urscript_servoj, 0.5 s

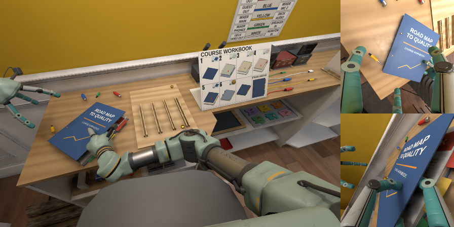R joints 53 -10 -99 84 -3 -78 -72, 502 272 61, 83 51 -23, -15 -19 -97, 20, tips 0 4 131, 18 17 148, -18 16 147. L joints 85 56 -79 55 -106 107 -107, 577 448 166, 11 -41 -91, 29 -86 42, 142, tips 0 82 147, 71 -41 147, -71 -41 147. Torso joints 355. Base. Head -9 49. Camera 103 -8 587, 65 -10 -75, -15 -99 0
servoj([0.9184, -0.1673, -1.7350, 1.4687, -0.0468, -1.3694, -1.2633]) # right
rq_move(220) # right
set_thumb([0.000, 0.004, 0.131]) # right
set_index([0.018, 0.017, 0.148]) # right
set_middle([-0.018, 0.016, 0.147]) # right
servoj([1.4862, 0.9766, -1.3705, 0.9545, -1.8578, 1.8638, -1.8646]) # left
rq_move(0) # left
set_thumb([0.000, 0.082, 0.147]) # left
set_index([0.071, -0.041, 0.147]) # left
set_middle([-0.071, -0.041, 0.147]) # left
set_torso([0.355])
set_base([0.000, 0.000, 0.0000])
set_head([-0.1484, 0.8501])

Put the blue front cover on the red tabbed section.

servoj([0.9179, -0.1645, -1.7328, 1.4731, -0.0415, -1.3685, -1.2643]) # right
rq_move(216) # right
set_thumb([0.000, 0.002, 0.130]) # right
set_index([0.021, 0.019, 0.148]) # right
set_middle([-0.020, 0.018, 0.147]) # right
set_base([0.000, 0.000, -0.0002])
